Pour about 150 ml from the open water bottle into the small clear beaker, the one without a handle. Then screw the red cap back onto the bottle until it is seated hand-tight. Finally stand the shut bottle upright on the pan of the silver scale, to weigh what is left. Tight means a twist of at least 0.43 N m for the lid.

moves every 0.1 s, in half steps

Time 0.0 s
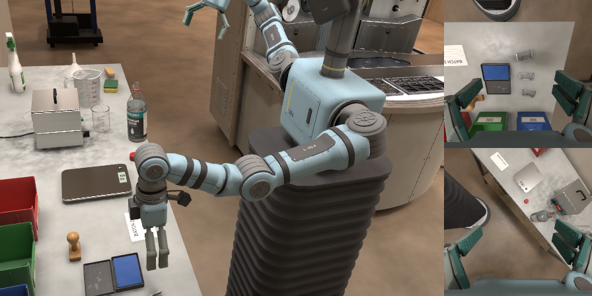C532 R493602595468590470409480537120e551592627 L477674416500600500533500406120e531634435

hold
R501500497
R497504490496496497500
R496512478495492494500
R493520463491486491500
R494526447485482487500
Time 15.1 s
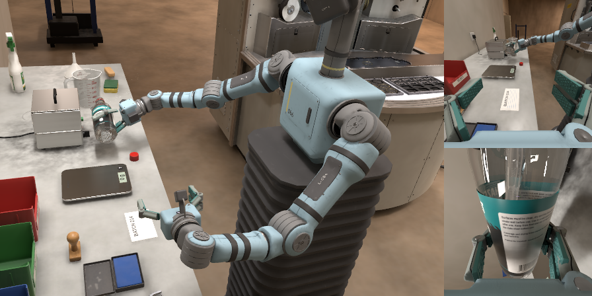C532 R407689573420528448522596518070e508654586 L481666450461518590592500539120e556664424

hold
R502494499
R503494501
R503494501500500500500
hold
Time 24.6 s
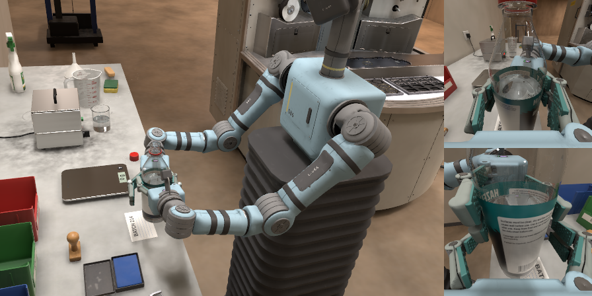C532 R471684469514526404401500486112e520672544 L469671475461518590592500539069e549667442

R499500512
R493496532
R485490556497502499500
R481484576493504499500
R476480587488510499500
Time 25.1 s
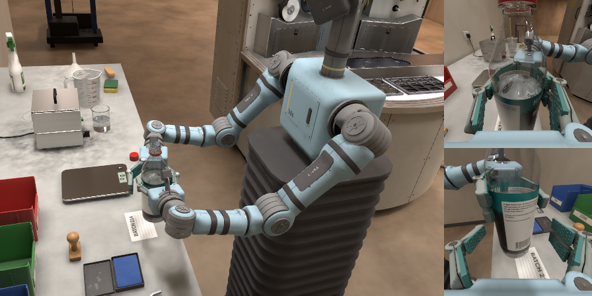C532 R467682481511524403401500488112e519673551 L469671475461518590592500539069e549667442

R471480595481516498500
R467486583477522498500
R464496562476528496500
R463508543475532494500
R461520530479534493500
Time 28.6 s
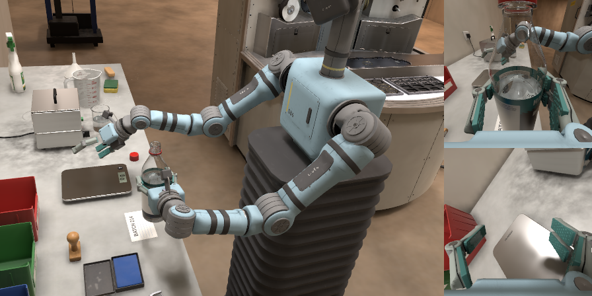C532 R406693534425566499543549576112e508662549 L469671475461518590592500539069e549667443

R529514532494510461500
R534514541494512461500
R540512550494514461500
R543510557496516460500
R545506560497516462500
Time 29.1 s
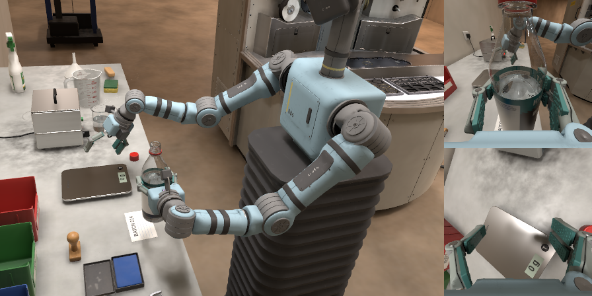C532 R416696546451587502565535567112e503657555 L469671475461518590592500539069e549667442

R548504561497518462500
R550502560495518462500
R551500553496516464500
R551498549495514467500
R547498542496512469500
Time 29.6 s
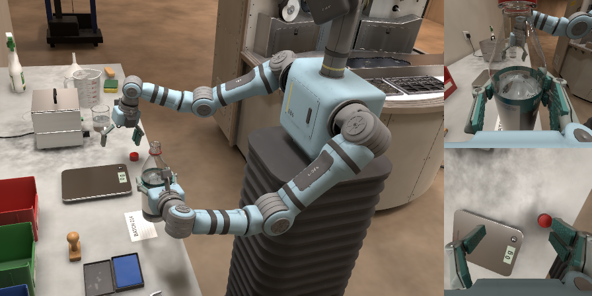C532 R428696559480598503581515556112e499651562 L469671475461518590592500539069e549667442

R542500535496512473500
R540504532498510477500
R536508527497508479500
R528514522498508483500
R520520514498506487500
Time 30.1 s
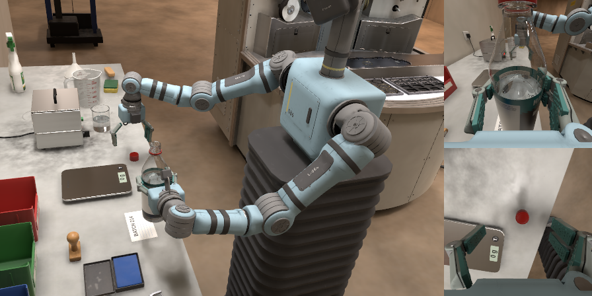C532 R437699565498600500587502549112e498648567 L469671475461518590592500540069e549667443

R513522509
hold
hold
R503498501500500500500
hold
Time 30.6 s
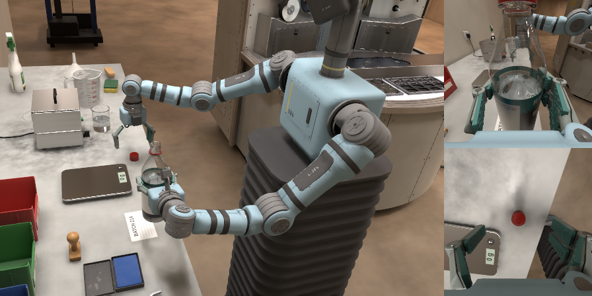C532 R438701566500600500587500549112e498648567 L469671475461518590592500539069e549667443

R503506501500500500460 L502496499500500500504
R503520501500500500460
R503532501500500500460
R503534501500500500460 L500498500501500502504
R502532499
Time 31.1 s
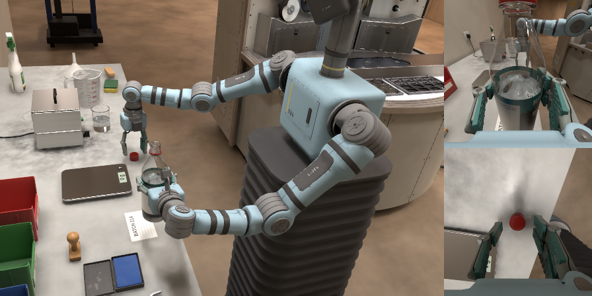C532 R438708566500600500587500549058e498649567 L469671475461517591592500539068e549666442

R502528499
R500524500
R500518500
R500514500
L503498501
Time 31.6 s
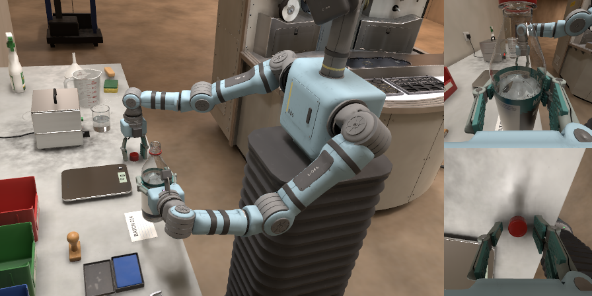C532 R438713566500600500587500549058e498648565 L469671475461517591592500539068e549666442

hold
hold
hold
hold
hold
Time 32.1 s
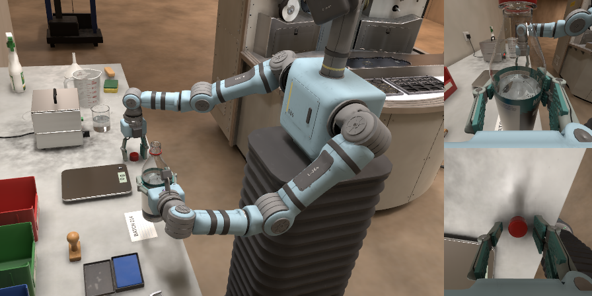C532 R438713566500600500587500549058e498648565 L469671475461517591592500539068e549667443

L500496500
hold
hold
hold
R503500501500500500460
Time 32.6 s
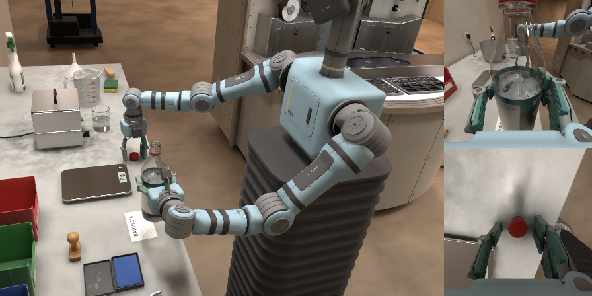C532 R438713566500600500587500549058e498648565 L469671475461517591592500539068e548666442

R503500501500500500460
R502498499500500500460
R500498500500500500460
hold
hold
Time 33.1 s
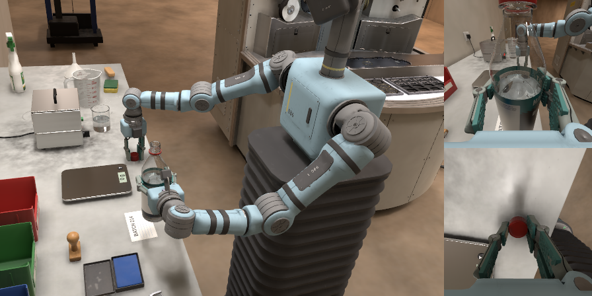C532 R438713566500600500587500549033e498648565 L469671475461517591592500539068e549666442

R502492499 L497498499498498501500
R499474498 L482502495495492503500
R498454492498498501500 L468508493491486504500
R497436479497494499500 L456510492489482505500
R497428462495490498500 L454512492489480505500
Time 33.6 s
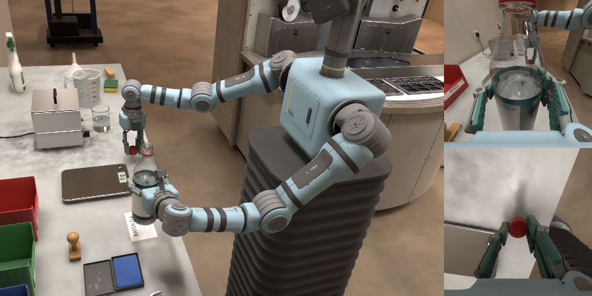C532 R437703563499600499586501551032e498648566 L462673474452521585588506548068e547665443

R496424437494482496500 L453512490489480505500
R497426417491476495500 L454512489488480508500
R497434403489472496500 L454512489488480508500
R497440399488470499500 L454512489489480505500
R496438397489466501500 L453512490489480505500
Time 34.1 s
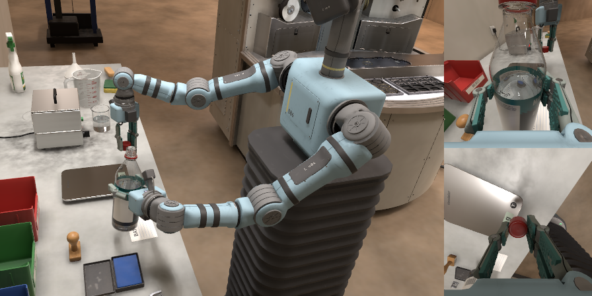C532 R436686541502600492572504569032e494640555 L449677472438525574578516560068e544662446

R499436402490464503500 L457510490489480505500
R502432403490460503500 L461510493489482505500
R504432409491458504500 L468506493491484504500
R507426410490456507500 L472504493491488504500
R511424412491456509500 L481504494495490503500
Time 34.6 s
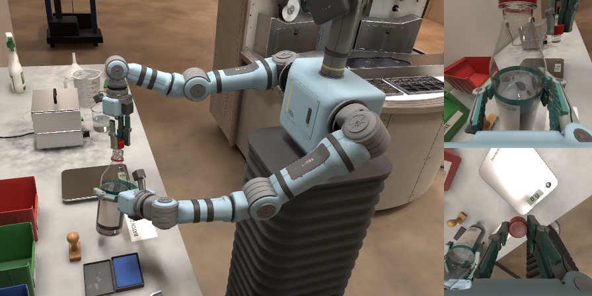C532 R436669517502599485542513590032e492627542 L440680470428527564569524568068e540659448

R514424415494456510500
R516424414495454512500
R519428420493456512500
R519430424494458514500 L503496501498500501500
R518436431494460514500
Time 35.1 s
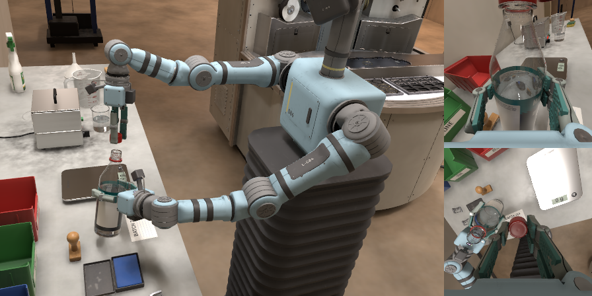C532 R440650496498598481502519598032e494613530 L440680470427527562568524569068e540659448

R518444438494464514500
R518450442494468514500
R519460448495470513500
R517468454496474511500
R516480459498478510500
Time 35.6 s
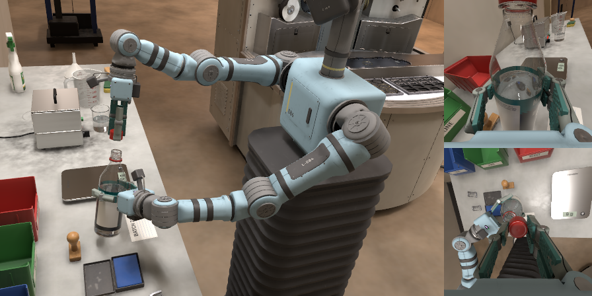C532 R444640482492597476474521594032e498606523 L440680470427527562568524569068e540659448

R513494467499482507500
R508504476498488505500
hold
hold
hold
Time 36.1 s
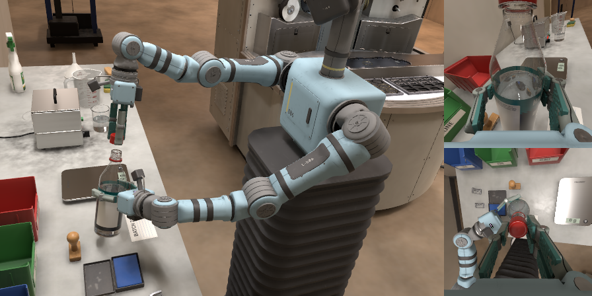C532 R445640478491596475466521592032e499606521 L440680470427527562568524569068e540659448

hold
hold
R504510498
R504520498
R503526496
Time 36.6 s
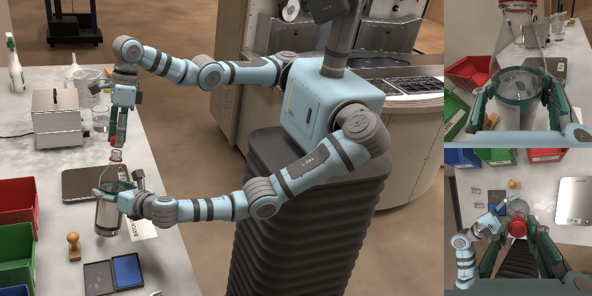C532 R446643478491596475466521592032e499608521 L440680470427527562568524569068e540659448

R502526495
R502526495
R500522496
R500518496
R500514496
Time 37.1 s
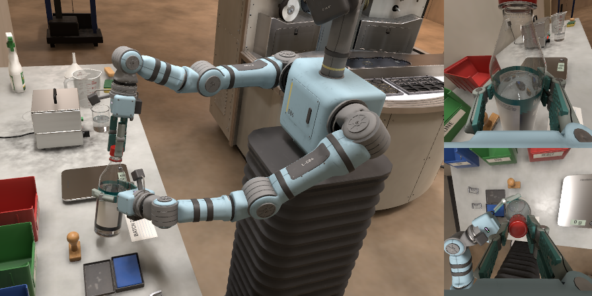C532 R445649476491596475466521592032e499612520 L440680470427527562568524569068e540659448

R501512497
R501510497500504500500
R502506499497522495500
R502504499495544489500
R502504499493570481500
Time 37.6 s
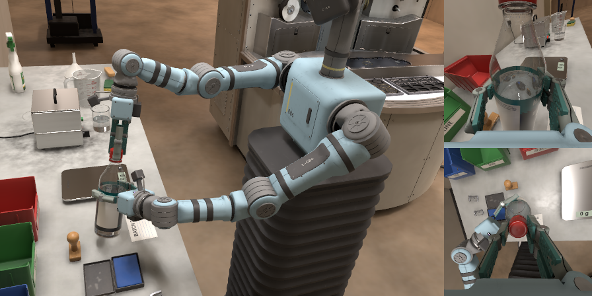C532 R445650476491596475487524596032e500614520 L440681470427528562568524569068e540659448

R502504499491588478500
R502504499489600474500
R502504499491606473500
R501502497490608471500
R501502497489610472500
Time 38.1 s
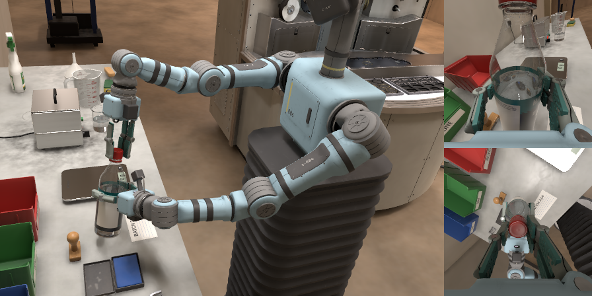C532 R445650475491596475573523565032e500612520 L440680470427527562568524569068e540659448

R502504499489610472500
R500504500489612472500
R500504500488610470500
R500502500489608472500
R500502500490610471500
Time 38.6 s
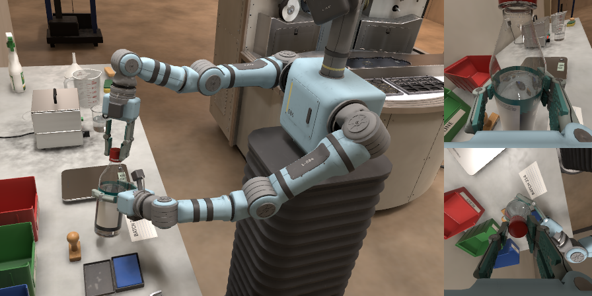C532 R445650475491596475596502473032e500611520 L440680470427527562568524569068e540659448

R500504500490610471500
R501504502489608472500
R501502502489610472500
R503504501489608472500
R503504501490612471500
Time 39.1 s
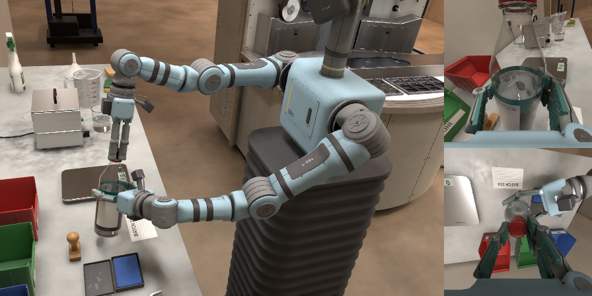C532 R444650476491596475530479407032e500611520 L440680470427527562568524569068e540659448

R503504501490610471500
R503504501489610472500
R504502503489610472500
R504504503489610472500
R503504501489598474500
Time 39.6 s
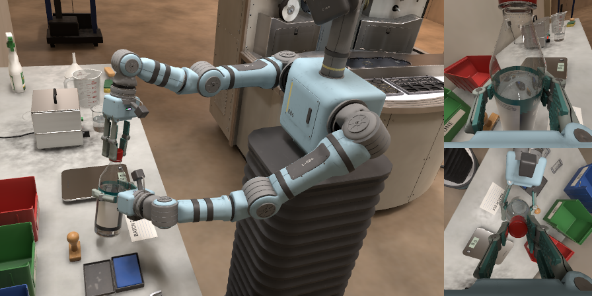C532 R445650476491596475436475427032e499613520 L440680470427527562568524569068e540659448

R503502501490588476500
R503502501492576479500
R504502500494566483500
R504502500496552487500
R503502501497540488500
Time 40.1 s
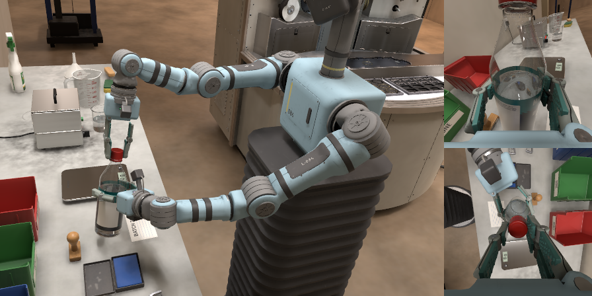C532 R445650476491596475405484473033e500613520 L440680470428528564570523568068e539658447

R503502501496524493500
R501502502498516496500 L497496499
hold
hold
R502502499499508498540
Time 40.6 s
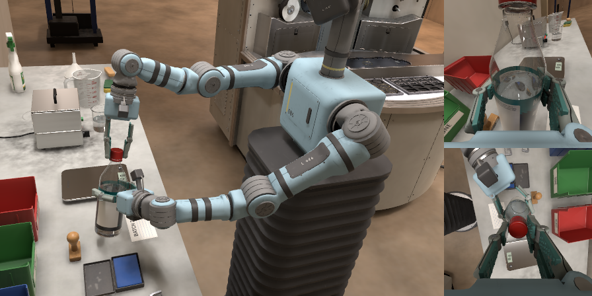C532 R445650476491596475403485478033e500613520 L440680470429528564570524567068e539657447

R502502499499508498540
R503502501499506498540
R501500502500502500540
R501498502500502500540
R503498501500502500525
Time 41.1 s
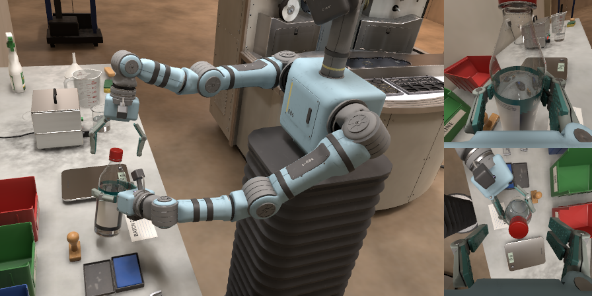C532 R445651476491596475403486481112e500613520 L439680470427527562568524569068e540659448

R503498501
hold
R501494502
R504478507
R503460514497500499500
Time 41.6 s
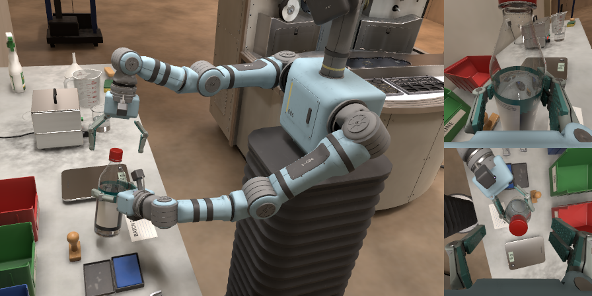C532 R445648477491596475403486482112e499612520 L439680470427527562568524569068e540659448

R501462524488498495500
R498478532480498490500 L504496500
R493522537473498486500 L516492506503506496500
R491562536470498484500 L530488507506512495500
R494586534469498486500 L542486508509516496500
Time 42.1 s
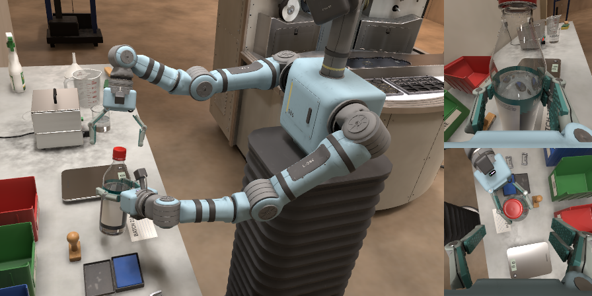C532 R443652485501590456402492482112e495620529 L443679471431528566572520567068e541660448

R500588531468500489500 L549484509512520497500
R510580529467500492500 L552480510511520495500
R519568524465500493500 L552480510511520495500
R528554522464500495500 L550480511512520497500
R537546522464500495500 L550482511512522497500
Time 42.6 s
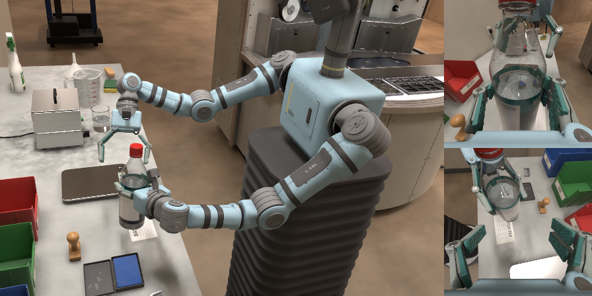C532 R447670491505573431401492485112e498646544 L456675473444523579582510556068e546664445

R545534523466498494500 L549482509511520495500
R550526525465496493500 L549482509511520495500
R552518528464496491500 L545484509511518495500
R550512534465496488500 L539486507509516496500
R543506539465496488500 L532488507507514496500
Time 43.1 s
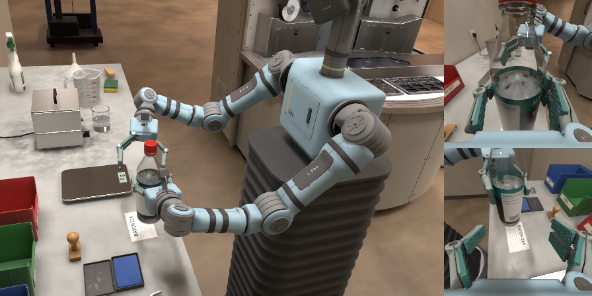C532 R458675498510549414401494485112e508663559 L467671475457519588590502543068e548666443

R538502533464496486500 L527490505505512497500
R532510498469498486500 L517492503
R525520456474502488500
R521524430482502491500 L502498499
R518524422488502495500
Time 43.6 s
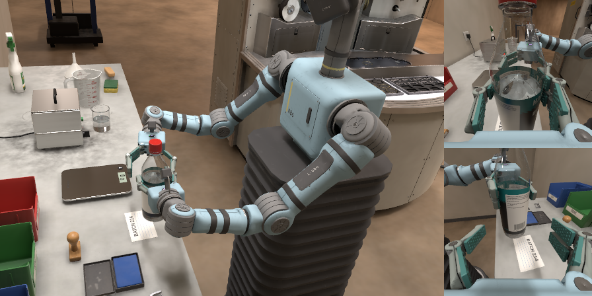C532 R465680492513528405401500486112e516670562 L469670475461518590592500540068e549666442

R515520426
R514516433
R516512441500500500500
R514508446
R515506453
